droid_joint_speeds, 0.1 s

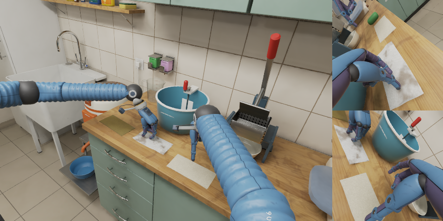R joints 89 61 -94 100 81 -48 12, 774 -353 122, 0 0 -100, 87 50 0, 84, tips 15 -26 139, 15 111 142, 6 34 80, -9 31 70. L joints 72 18 -76 74 90 -62 -35, 809 -79 21, 0 4 -100, -11 99 4, 13, tips 16 -21 144, 15 -64 142, 6 -35 80, -8 -32 71. Torso joints 433. Camera 178 -591 669, 72 46 -52, 57 -82 6

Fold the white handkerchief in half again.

[0.00, 0.00, 0.00, 0.00, 0.00, 0.00, 0.00, 0.28, 0.000, 0.000, 0.000, 0.000, 0.000, 0.000, 0.000, 0.000, 0.000, 0.000, 0.000, 0.000, -0.02, 0.01, 0.00, 0.01, -0.01, 0.01, 0.00, 0.89, 0.000, 0.000, 0.000, 0.000, 0.000, 0.000, 0.000, 0.000, 0.000, 0.000, 0.000, 0.000, 0.000]
